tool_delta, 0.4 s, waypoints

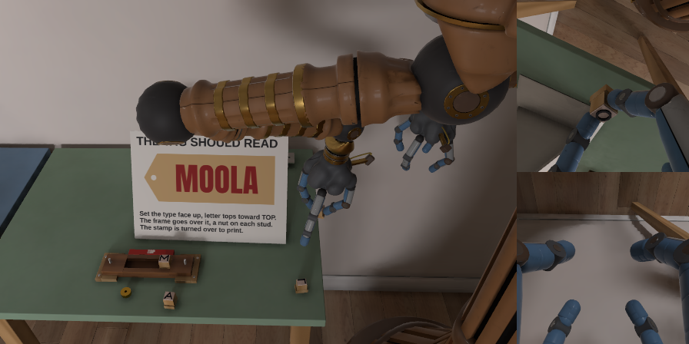R 450 874 1053, -12 99 12, -70 -16 70, 90, tips 0 -55 179, 54 0 179, 0 55 179, -54 0 179. L 139 865 844, -14 99 6, 91 15 -38, 21, tips 0 21 179, 130 0 169, 0 -19 179, -130 0 169. Base. Camera 973, -2 66 75, 100 3 0

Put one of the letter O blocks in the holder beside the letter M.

R501500500500500500501i500500500m500500500r500500500 L406447487498505550485t500496498i500500500m500505498r500500500 B500500500
